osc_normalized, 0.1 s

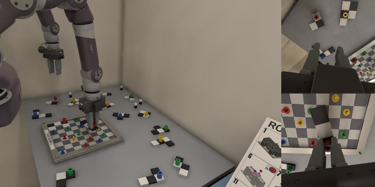R 385 -53 84, 0 0 -100, 98 21 0, 16. L 333 349 202, 0 0 -100, 57 -82 0, 36. Base. Camera 132 -739 533, 53 75 -39, 83 -55 7

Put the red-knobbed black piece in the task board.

[-0.019, -0.004, -0.008, -0.001, 0.000, -0.080, 0.99, 0.000, 0.000, 0.000, 0.000, 0.000, 0.000, 0.23, 0.000, 0.000, 0.000]
